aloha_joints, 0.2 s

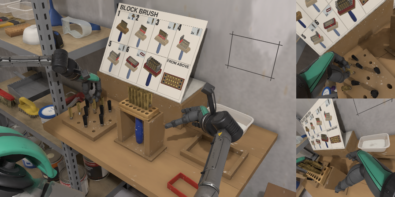R joints 57 47 -44 76 -71 55 -157, 615 -165 146, -19 86 -47, 98 13 -17, 96, tips 15 -12 123, 21 106 124, 4 106 125, -12 107 122, -28 104 102. L joints 83 54 -82 100 51 -63 54, 593 210 84, 0 0 -100, -100 0 0, 5, tips 15 -36 124, 24 -57 126, 6 -55 125, -10 -40 59, -21 -40 53. Torso joints 229. Base. Camera -27 -575 692, 66 54 -53, 63 -78 -1
[1.446, 0.941, -1.424, 1.752, 0.898, -1.106, 0.935, 0.05, 0.015, -0.036, 0.124, 0.024, -0.057, 0.126, 0.006, -0.055, 0.125, -0.010, -0.040, 0.059, -0.021, -0.040, 0.053, 1.003, 0.822, -0.762, 1.328, -1.234, 0.955, -2.747, 1.00, 0.015, -0.012, 0.123, 0.021, 0.106, 0.124, 0.004, 0.106, 0.125, -0.012, 0.107, 0.122, -0.028, 0.104, 0.102, 0.229, 0.000, 0.000, 0.000]

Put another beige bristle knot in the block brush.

[1.492, 0.945, -1.418, 1.768, 0.940, -1.147, 0.922, 0.00, 0.015, -0.047, 0.121, 0.023, -0.051, 0.123, 0.005, -0.050, 0.123, -0.010, -0.041, 0.057, -0.021, -0.040, 0.052, 1.001, 0.820, -0.762, 1.324, -1.233, 0.954, -2.751, 1.00, 0.015, -0.012, 0.123, 0.021, 0.106, 0.124, 0.004, 0.106, 0.125, -0.013, 0.107, 0.122, -0.028, 0.104, 0.102, 0.230, 0.000, 0.000, 0.000]
